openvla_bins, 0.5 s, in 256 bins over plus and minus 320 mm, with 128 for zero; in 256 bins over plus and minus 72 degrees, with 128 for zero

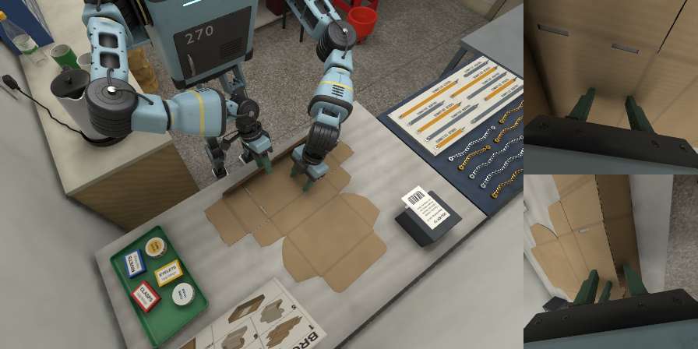R 8 -25 850, 29 72 63, -52 -43 74, 45. L 128 21 889, -18 59 78, 60 70 -39, 55. Base. Camera 816, -3 -47 -88

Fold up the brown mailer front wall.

100 125 111 150 165 175 103 129 124 123 128 128 128 127 128 128 128
